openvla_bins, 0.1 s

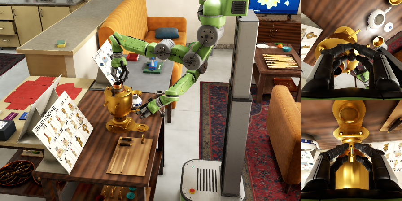R -65 79 1903, -75 43 51, -30 47 -83, 13, tips 19 -14 147, 18 14 147, -18 16 147, -18 -15 147. L -191 -132 1921, 3 88 48, 82 -30 49, 0, tips 18 9 143, 18 -5 141, -18 -17 146, -18 18 146. Base. Camera 1111, -2 -87 -49

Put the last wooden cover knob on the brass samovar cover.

128 128 128 128 128 128 26 128 128 128 128 128 128 128 128 128 128 128 128 131 127 129 129 160 146 0 128 128 128 128 128 128 128 127 128 128 128 128 128 128 128
